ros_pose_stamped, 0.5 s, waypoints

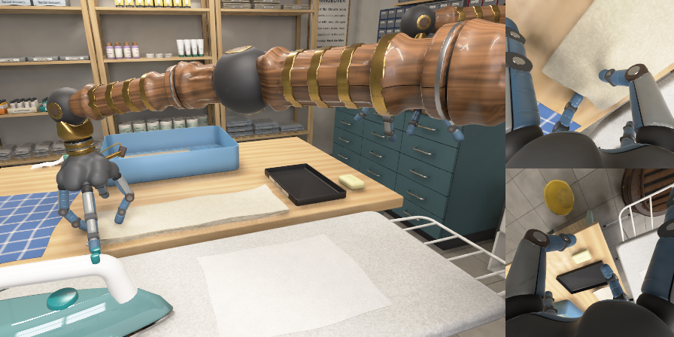R 678 -61 181, 0 0 -100, -34 94 0, 75, tips 0 -47 179, 146 0 157, 0 48 179, -145 0 158. L 745 746 20, 0 -8 -100, 0 -100 8, 51, tips 0 37 178, 140 0 163, 0 -34 177, -143 0 160. Camera -67 622 424, 89 -29 -35, -32 -95 -2
right_pose: {position: {x: 0.6778, y: -0.0612, z: 0.1814}, orientation: {x: -0.173, y: 0.985, z: 0.001, w: 0.000}}
right_gripper: {position: 0.0754}
right_thumb: {thumb_x: 0.0000, thumb_y: -0.0474, thumb_z: 0.1790}
right_index: {index_x: 0.1459, index_y: 0.0003, index_z: 0.1575}
right_middle: {middle_x: 0.0004, middle_y: 0.0476, middle_z: 0.1785}
right_ring: {ring_x: -0.1455, ring_y: 0.0000, ring_z: 0.1577}
left_pose: {position: {x: 0.7445, y: 0.7463, z: 0.0202}, orientation: {x: 0.999, y: 0.000, z: 0.001, w: 0.038}}
left_gripper: {position: 0.0508}
left_thumb: {thumb_x: 0.0000, thumb_y: 0.0367, thumb_z: 0.1777}
left_index: {index_x: 0.1399, index_y: -0.0001, index_z: 0.1629}
left_middle: {middle_x: 0.0002, middle_y: -0.0337, middle_z: 0.1767}
left_ring: {ring_x: -0.1428, ring_y: 0.0000, ring_z: 0.1605}

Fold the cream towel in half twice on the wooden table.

right_pose: {position: {x: 0.6781, y: -0.0608, z: 0.1813}, orientation: {x: -0.173, y: 0.985, z: 0.001, w: 0.000}}
right_gripper: {position: 0.0749}
right_thumb: {thumb_x: 0.0000, thumb_y: -0.0475, thumb_z: 0.1787}
right_index: {index_x: 0.1456, index_y: 0.0003, index_z: 0.1579}
right_middle: {middle_x: 0.0004, middle_y: 0.0478, middle_z: 0.1785}
right_ring: {ring_x: -0.1458, ring_y: 0.0000, ring_z: 0.1575}
left_pose: {position: {x: 0.7443, y: 0.7444, z: 0.0192}, orientation: {x: 0.999, y: -0.001, z: 0.002, w: 0.044}}
left_gripper: {position: 0.0000}
left_thumb: {thumb_x: 0.0000, thumb_y: 0.0145, thumb_z: 0.1696}
left_index: {index_x: 0.1303, index_y: -0.0001, index_z: 0.1700}
left_middle: {middle_x: 0.0001, middle_y: -0.0067, middle_z: 0.1650}
left_ring: {ring_x: -0.1300, ring_y: 0.0000, ring_z: 0.1703}
